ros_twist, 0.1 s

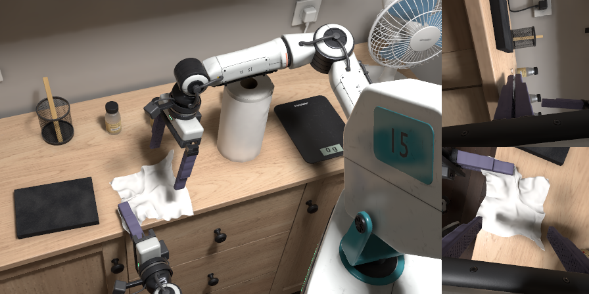R 530 -224 932, 12 16 -98, 78 -62 -1, 125. L 581 -108 862, 76 -65 -5, 4 -3 100, 2. Camera 176 516 1962, 19 -62 -76, -92 -39 9

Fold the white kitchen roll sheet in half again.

right_twist: {linear: {x: 0.008, y: -0.033, z: 0.090}, angular: {x: 0.32, y: -0.27, z: 0.24}}
right_gripper: {position: 0.125}
left_twist: {linear: {x: 0.002, y: 0.011, z: -0.007}, angular: {x: 0.00, y: 0.00, z: 0.00}}
left_gripper: {position: 0.000}
